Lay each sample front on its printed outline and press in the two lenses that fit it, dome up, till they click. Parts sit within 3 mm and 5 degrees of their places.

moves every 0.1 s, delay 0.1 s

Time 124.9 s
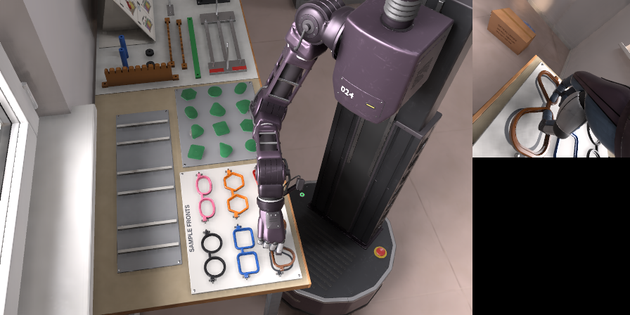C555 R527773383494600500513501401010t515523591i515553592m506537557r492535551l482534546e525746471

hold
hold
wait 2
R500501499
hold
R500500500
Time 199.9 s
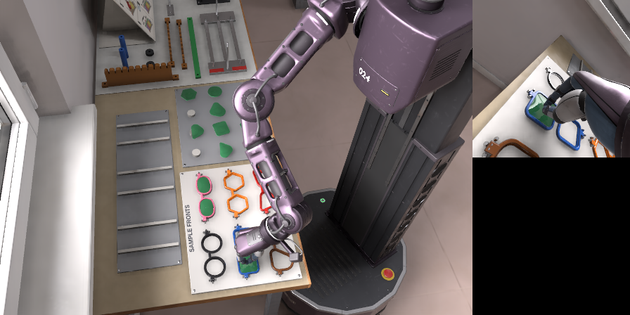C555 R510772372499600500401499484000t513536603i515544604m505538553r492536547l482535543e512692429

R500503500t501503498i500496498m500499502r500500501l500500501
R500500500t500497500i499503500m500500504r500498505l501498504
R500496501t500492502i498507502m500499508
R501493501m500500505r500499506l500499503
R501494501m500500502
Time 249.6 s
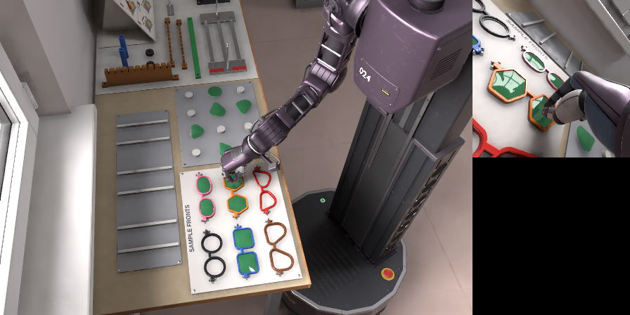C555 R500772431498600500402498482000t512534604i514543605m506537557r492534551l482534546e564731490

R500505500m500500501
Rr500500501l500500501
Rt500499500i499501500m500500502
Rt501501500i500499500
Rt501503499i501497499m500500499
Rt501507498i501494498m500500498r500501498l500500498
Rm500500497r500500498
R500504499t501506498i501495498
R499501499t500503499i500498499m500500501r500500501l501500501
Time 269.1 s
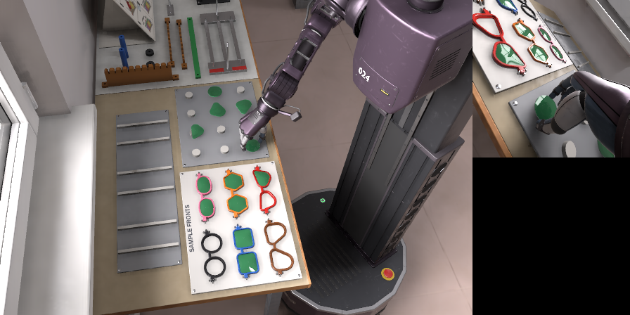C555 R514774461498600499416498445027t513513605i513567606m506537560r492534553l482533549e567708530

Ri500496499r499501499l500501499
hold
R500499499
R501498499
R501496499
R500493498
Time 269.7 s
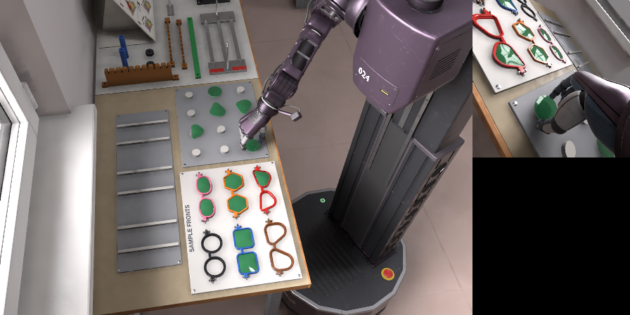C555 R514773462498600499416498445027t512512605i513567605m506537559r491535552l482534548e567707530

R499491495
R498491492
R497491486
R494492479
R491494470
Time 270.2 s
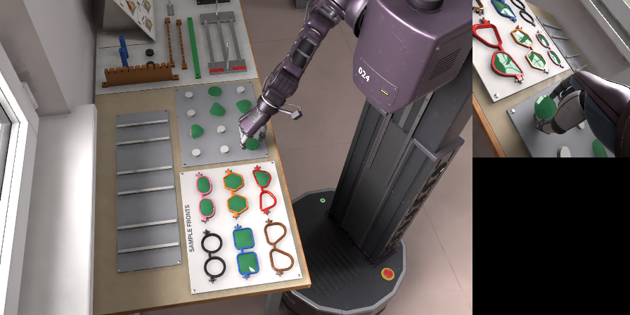C555 R514769459498600499416498445027t512512605i513567605m506537559r491535552l482534548e565708529

R488496460
R486499455500499500500
R485501453
R486501453
R486499454
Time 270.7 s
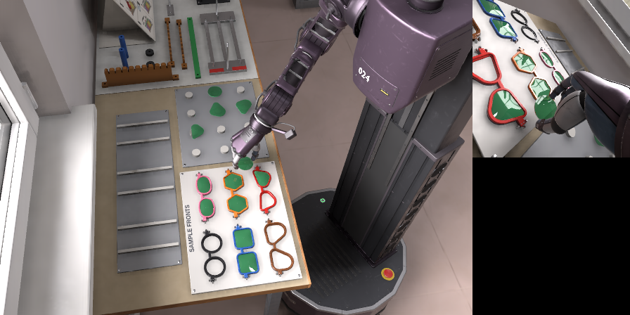C555 R508768439498600499417498445027t512512605i513567605m506537559r491535552l482534548e558721513

R487497454
R487497452
R487498451500499500500
R487499451
R487499452e481502458
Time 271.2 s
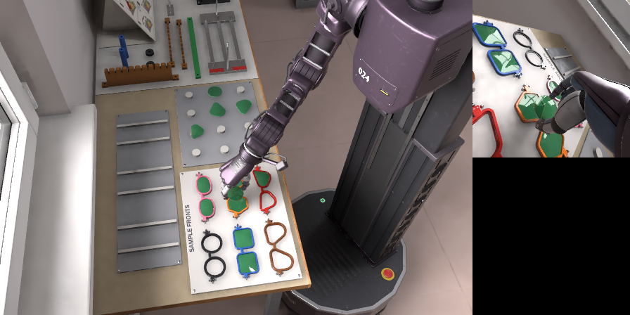C555 R501767412498600500417498444027t512512605i513567605m506537559r491535552l482534548e549731484

R487500453499500500500e473497463
R488500454499499500500
R488500452
R489499453
R490500455
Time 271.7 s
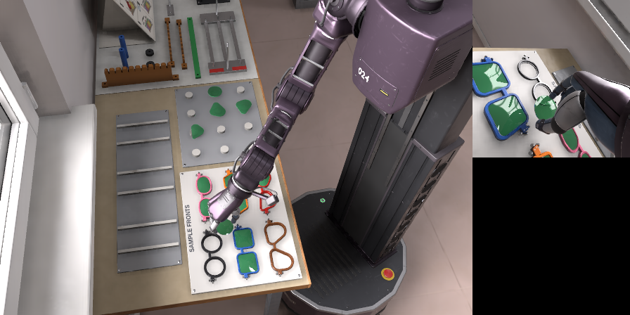C555 R495767390498600499418498443027t512512605i513567605m506537559r491535552l482534548e541729467

R491502463
R493504473
R496505481
R498505485
R499505488e495495490
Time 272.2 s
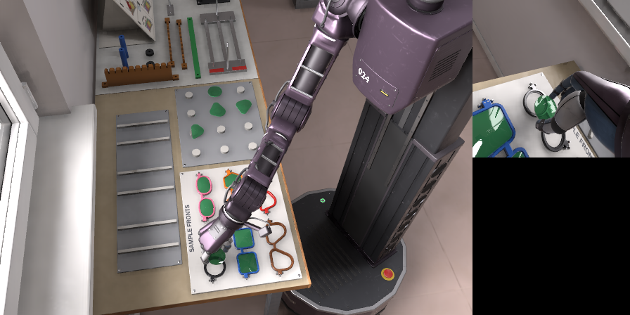C555 R491769372499600499418498443027t512512605i513567605m506537559r491535552l482534548e537723448

R499505492
R499504495
Re496498499
hold
hold
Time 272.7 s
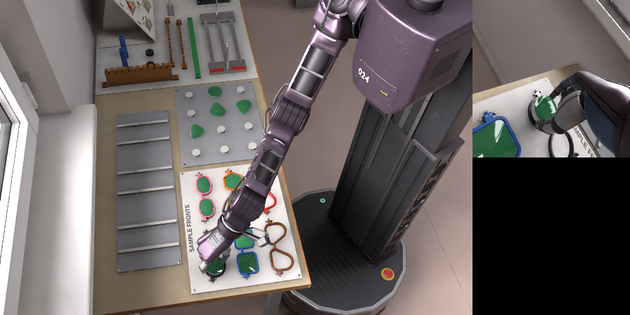C555 R490771368498600499418498443027t512512605i513567605m506537559r491535552l482534548e535722446

hold
hold
hold
R501500501
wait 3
R500501500
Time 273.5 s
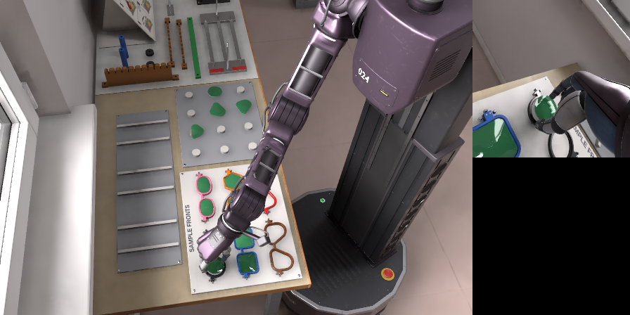C555 R490771369498600499418498443027t512512605i513567605m506537559r491535552l482534548e535722446

R500502500501500499500
R500502500
R500502500
hold
R501500500
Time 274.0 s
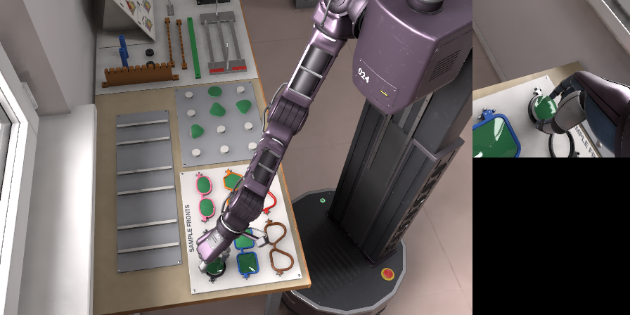C555 R490772369499600500418499443027t512512605i513567605m506537559r491535552l482534548e535722446

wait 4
R501500499
hold
hold
hold
Rt500501500i500499500
Rt500497500i500503500m500500501r500500501l500500501
Rt500494500i500506501m500500502r500499502
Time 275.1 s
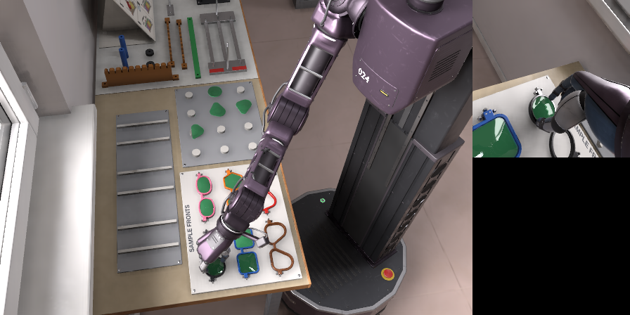C555 R490772369499600500418499443023t513515605i513564605m506537559r491535552l482534548e535722446

Rl500499502
Ri500503500m500500502r500500502
Rl501500501
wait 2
R500497499
R500495499
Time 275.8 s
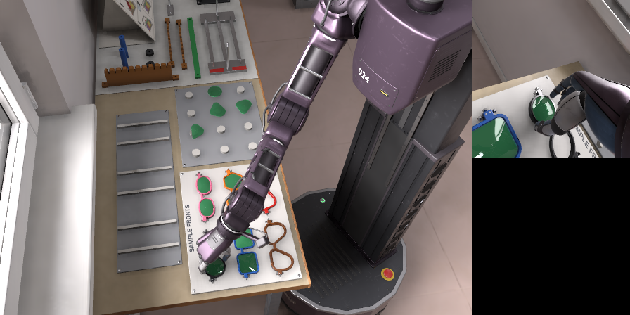C555 R490772369499600500418499443032t513509605i513570605m506537562r491534555l482533550e535722446

R500495499
hold
hold
hold
Rt500505500i500495500
hold
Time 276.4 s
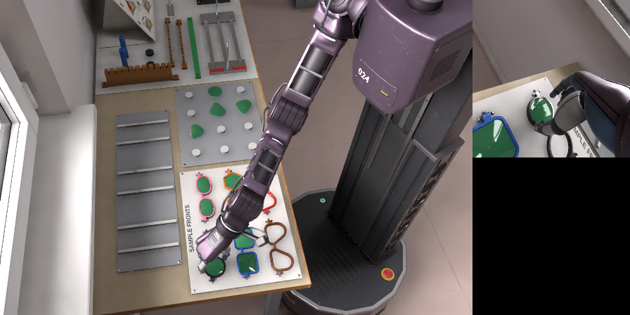C555 R490771369499600500418499443030t513510605i513569605m506537562r491534555l482533550e534722446

Rt500505500i500495500
Rt500504500i500495500
Rt500504500i500495500
Rt500504500i500495500
Rt500505500i500496500
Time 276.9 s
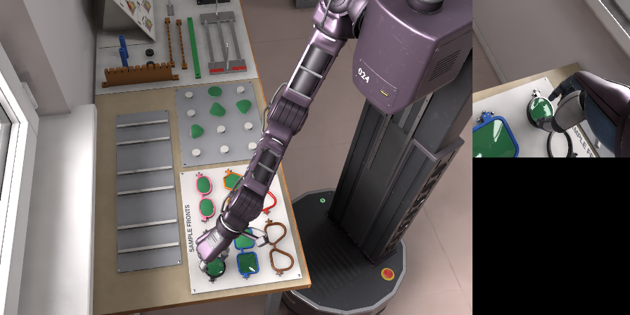C555 R490771369499600500418499443020t513516605i513561605m506537562r491534555l482533550e534722446

Rt500505500i500496500
Rt500505500i500496500
Rt500505500i500496500
Rt500505500i500495500
Rt500505500i500495500
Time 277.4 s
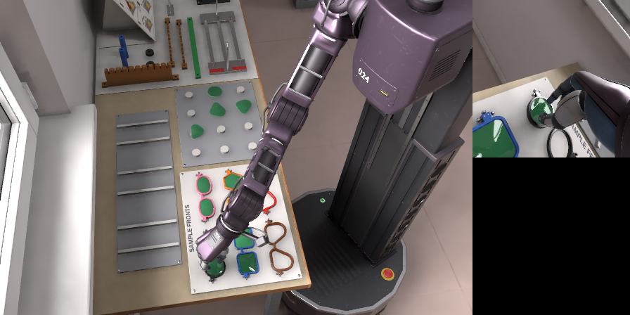C555 R490771369499600500418499443010t513524605i513555605m506537562r491534555l482533550e534722446

Rt499505500i500495500
Rt500505500i501495500
Rt500504499i500497499
R501500500t501508497i501492497m500500498r500500499l500500499
R501502500t500503499i500498499m499500500r500499500l500499500
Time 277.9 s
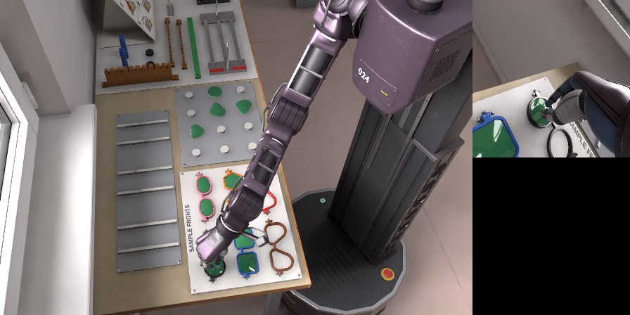C555 R490771369499600500418499443000t513531604i513548605m506537562r491534555l482533550e534722446

R501505500t500506499i501495499m500500499r500500499l500500499
R501506499t501509497i502492497m500500497r500500498l500500498
R501507499t501510496i502491496m500500497
R501509500i501492497m500500497r500500498l501500498
R500509500m500500497r500500498l501500498
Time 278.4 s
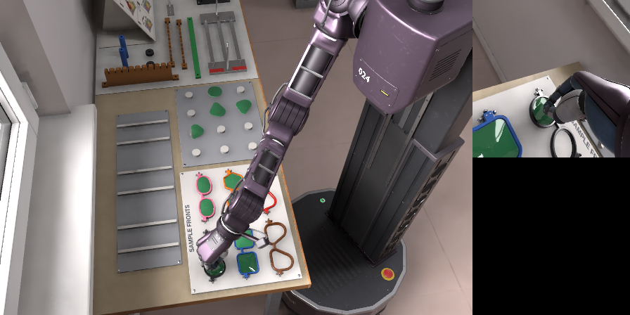C555 R490773368499600499418498443000t512538602i515542603m505537558r491534553l483533547e535721445

R500508501r500500498
R500507501501500499500m500500497r500500498l500500498
Rr500500498l500500498
Rm500500498r500501498
R500506502m500501498r500501498l500501499
Rr500501498
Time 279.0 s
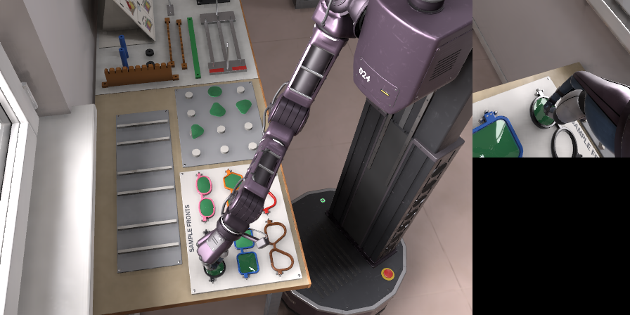C555 R490773368499600499418499443000t512537602i515541603m505537554r491535549l483533544e535721445

Rr500501498l500501499
hold
Rr500501499
Rl499501500
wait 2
R500502502t502505498i501496498
R500498502t502499500i500502500m500499504r500500501l501498502e495499503
R500494501t501493502i498508502m500498507r500499505l501498506
R501491501t501490502i498509502m500500506r500497508l500499505e493498505
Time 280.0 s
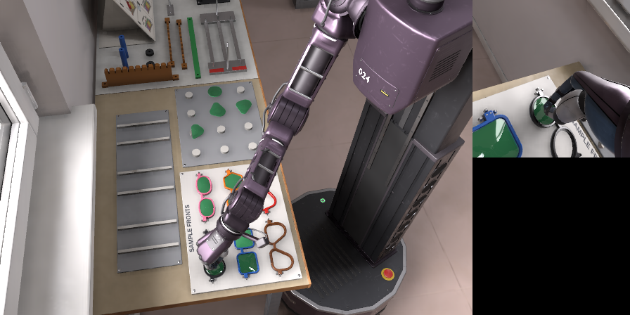C555 R490773369500600500418499443000t511537602i515542603m505537554r491536547l482535544e534722446

R502494501t501492502m500500505l500499504
Rm500500503l500500502
Rr500500501
hold
hold
R501497506t500488500i500513500
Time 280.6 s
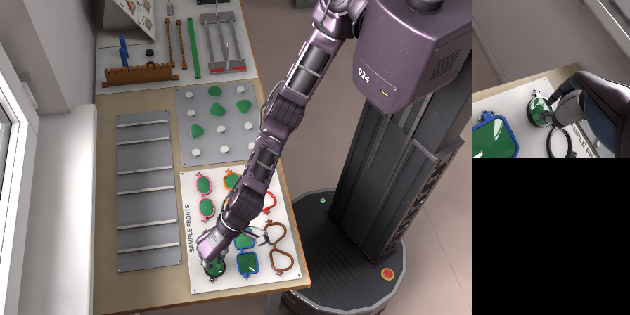C555 R490770369500600500418499443004t513527604i513551605m505536562r491533555l482533550e532721447

R501493513t500479500i500522500
R501491521
R501491526
R500494536500501500500
R499496545500502500500
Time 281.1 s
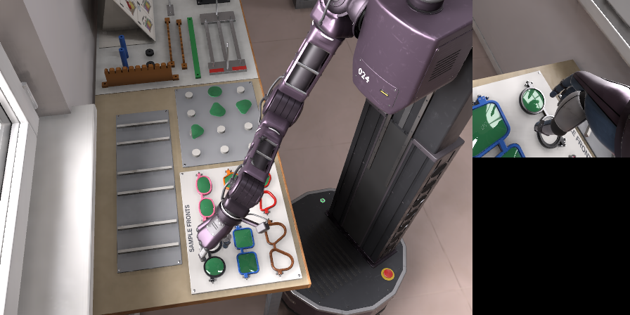C555 R490767378499600499418499443035t513507605i513572605m505536562r491534555l482533550e532725459

R500499549500502500500
R501501549500502500500
R501501549501502500500e503500546
R501500548501502500500
R500500548500502500500
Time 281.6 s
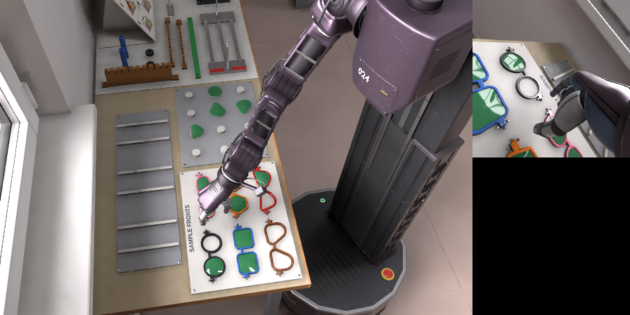C555 R489766404499600499416499446036t513506604i513572605m505536562r491534555l482533550e534726483

R499500547500502500500
R499500547500502500500
R499502548501502500500
R499503549501502500500
R499502550500502500500e506479545
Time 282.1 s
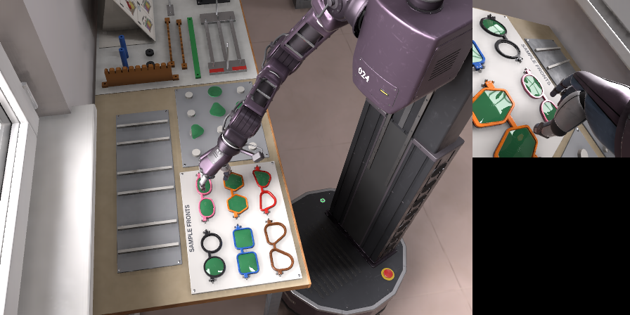C555 R488767426499600499414499449036t513506604i513572605m505536562r491534555l482533550e536722501

R500502550500502500500
R501501550500502500500
R502501549500502501500
R501501547500503501500
R501502548
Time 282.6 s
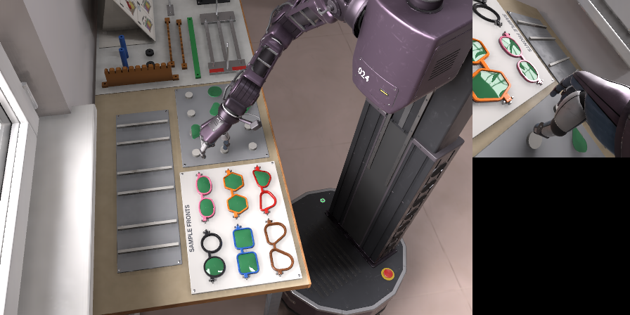C555 R487767453498600499412498452036t513506604i513572605m505536562r491534555l482533550e540710523

R501502549501502500500
R501501549501502500500
R501500548501502500500e506466524
R499499548500502500500
R498500549500503500500
